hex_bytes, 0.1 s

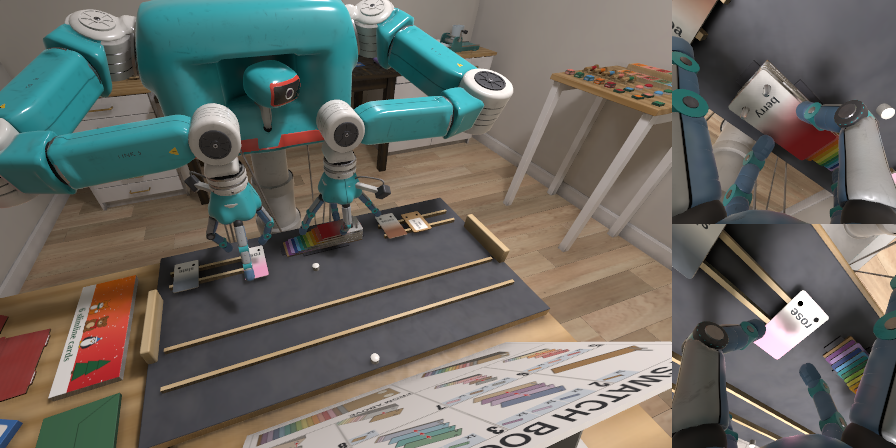R -171 409 423, 0 100 0, 95 0 31, 45, tips 0 -29 123, 96 0 108, 0 29 123, -92 0 112. L 6 434 508, 0 100 0, 32 0 -95, 31, tips 0 23 122, 86 0 117, 0 -21 122, -79 0 120. Base. Camera 495, 0 65 76, 100 1 0

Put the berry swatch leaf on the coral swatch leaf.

80182285D800800800A41800800800800800800800800800800800800800800800800800800A8280080E7FF80F8007E88007DA8007DD8007E5800800800
